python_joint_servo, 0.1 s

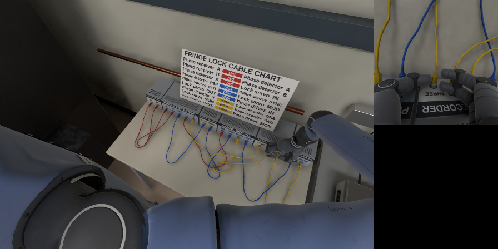R joints 90 64 -123 94 -53 6 26, 679 -534 48, -1 16 -99, -6 99 16, 16, tips 0 -20 158, 15 19 160, -15 18 160. Torso joints 936. Base. Camera 134 -369 1001, 45 31 -84, 47 -88 -7
arm.servo_j([1.575, 1.115, -2.154, 1.638, -0.919, 0.097, 0.457])
arm.gripper.move(0.016)
arm.move_thumb(0.000, -0.020, 0.158)
arm.move_index(0.015, 0.019, 0.160)
arm.move_middle(-0.015, 0.018, 0.160)
torso.move(0.936)
base.move(0.000, 0.000, 0.000)

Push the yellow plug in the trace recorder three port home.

arm.servo_j([1.632, 1.162, -2.166, 1.708, -0.960, 0.087, 0.470])
arm.gripper.move(0.021)
arm.move_thumb(0.000, -0.023, 0.158)
arm.move_index(0.015, 0.022, 0.160)
arm.move_middle(-0.015, 0.022, 0.160)
torso.move(0.937)
